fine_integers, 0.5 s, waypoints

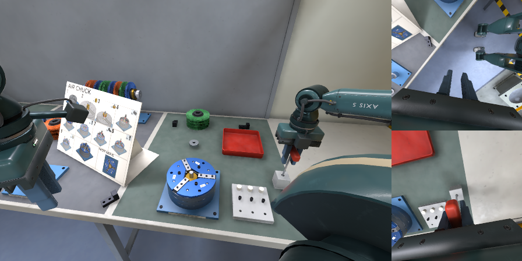R 253 -542 121, -3 4 -100, -71 -71 -1, 17. L 399 30 259, 0 0 -100, -96 27 0, 22. Base. Head -37 34. Camera 100 -53 521, 66 -50 -57, -60 -80 0
25321,-54213,12094,-28796,11935,607,1734,39930,3048,25940,-19007,24983,-24,2188,0,0,0,-6478,6019

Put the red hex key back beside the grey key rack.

25257,-54186,10824,-28804,11923,617,47,39930,3054,25939,-19009,24982,-25,2188,4,-4,1,-6474,6020
